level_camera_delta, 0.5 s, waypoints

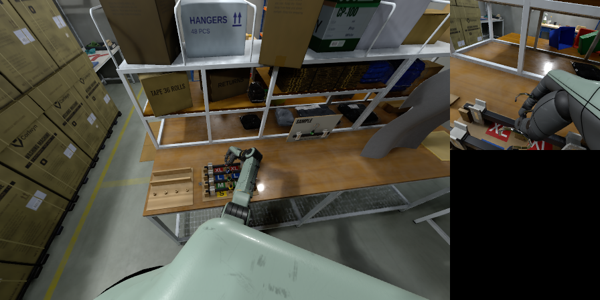R 11 810 615, -46 89 -3, -12 -3 99, 0, tips 21 41 148, 23 65 150, 8 54 76, -14 52 67. Base. Head -69 49. Camera 911, 0 75 66, 100 0 0

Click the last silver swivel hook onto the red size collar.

R500499499500500500502t500498500i500502500m500499500r500500500 B500500500
